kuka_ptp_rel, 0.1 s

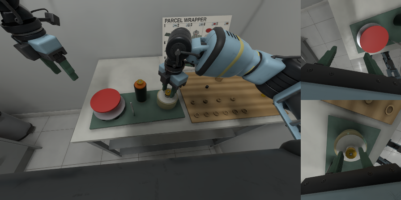R joints 114 30 -79 103 -94 99 -48, 494 -113 105, 0 0 -100, -86 -50 0, 42. L joints 133 50 -84 100 -79 104 -157, 509 274 223, 0 0 -100, -47 -88 0, 76. Torso joints 365. Base. Head -5 54. Camera 201 -6 456, 58 -5 -81, -8 -100 0

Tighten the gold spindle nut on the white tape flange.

R: PTP_REL {A1 0.03, A2 -0.02, A3 -0.07, A4 -0.01, A5 -0.03, A6 -0.07, A7 -11.37}
